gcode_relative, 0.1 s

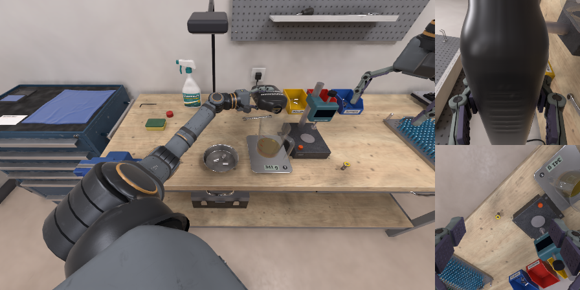R 608 20 351, -1 0 -100, 0 100 0, 106. L 713 362 202, 86 -51 -3, -12 -13 -98, 56. Camera 112 60 579, 48 49 -73, 71 -70 0

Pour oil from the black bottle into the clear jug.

T1 G91 G1 X0.0 Y0.0 Z0.0 A0.0 B0.0 C0.0 S106.0
T2 G91 G1 X-0.1 Y0.1 Z-1.8 A-1.1 B1.2 C0.0 S46.6
